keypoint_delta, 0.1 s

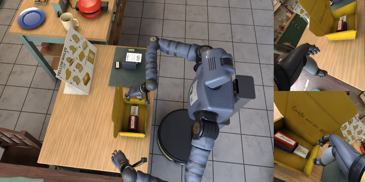R -48 1305 559, 0 100 0, -100 0 9, 56, tips 15 11 124, 24 82 126, 6 82 125, -10 41 66, -21 40 59. L -111 1303 170, 0 100 0, 58 0 -82, 80, tips 15 1 125, 21 -94 125, 4 -94 126, -13 -95 122, -27 -96 107. Base. Camera 2304, -2 90 43, 100 3 0

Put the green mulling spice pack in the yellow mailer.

R507502554506499500497499500t500499500i500502500m500502500l500500500 L500499501500501500500501500t500500500i500500500m500500500r500500500l500500500 B500500500
